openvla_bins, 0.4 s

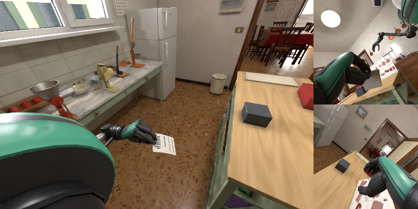R 482 43 196, 21 45 87, 28 -88 39, 49, tips 15 15 124, 21 79 126, 4 79 125, -13 80 122, -27 82 109. L -15 143 472, 91 40 -1, -31 71 64, 0, tips 16 -42 123, 24 -52 125, 6 -54 125, -10 -42 56, -22 -42 51. Base. Head 41 32. Camera 1351, -6 -81 -59

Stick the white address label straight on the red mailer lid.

128 128 128 128 128 128 131 128 128 128 128 128 128 128 128 128 128 128 128 128 128 128 128 128 128 128 128 128 1 128 128 128 128 128 128 128 128 128 128 128 128 128 128 128 126 83 156 128 128
